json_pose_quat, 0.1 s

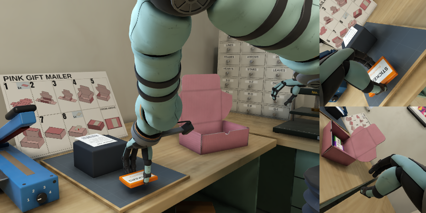R 524 -248 961, 38 22 -90, 58 70 42, 36, tips 13 15 105, 18 63 106, 4 63 105. L 381 442 849, 0 0 -100, -99 -13 0, 49, tips 13 -8 105, 17 -69 105, 3 -70 105. Base. Camera -162 688 1118, 86 -48 -17, -49 -87 1
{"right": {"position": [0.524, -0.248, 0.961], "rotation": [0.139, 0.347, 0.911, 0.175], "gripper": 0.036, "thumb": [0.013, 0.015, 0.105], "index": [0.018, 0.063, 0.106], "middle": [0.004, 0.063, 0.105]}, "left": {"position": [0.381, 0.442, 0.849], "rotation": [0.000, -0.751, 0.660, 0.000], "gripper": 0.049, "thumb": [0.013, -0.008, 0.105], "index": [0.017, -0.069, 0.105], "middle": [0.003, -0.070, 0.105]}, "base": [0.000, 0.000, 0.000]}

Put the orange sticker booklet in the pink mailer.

{"right": {"position": [0.525, -0.248, 0.960], "rotation": [0.139, 0.347, 0.911, 0.176], "index": [0.018, 0.064, 0.106]}, "left": {"position": [0.397, 0.409, 0.858], "rotation": [0.000, -0.749, 0.662, 0.000], "gripper": 0.034, "thumb": [0.014, -0.028, 0.102], "index": [0.018, -0.056, 0.104], "middle": [0.003, -0.062, 0.104]}}
